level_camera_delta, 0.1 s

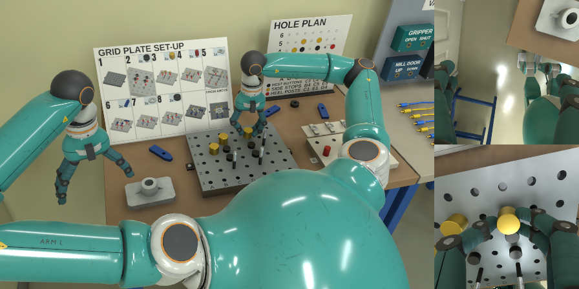R 118 727 920, 1 100 0, 99 -1 12, 21, tips 0 -19 145, 12 19 147, -12 19 146. L -243 598 560, 0 100 0, 87 1 49, 126, tips 0 75 145, 12 -74 147, -12 -74 147. Base. Camera 787, 2 65 76, 100 -3 0

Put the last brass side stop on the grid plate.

R500506500500500500485t500513495i500489496m500491497 L500500500 B500500500
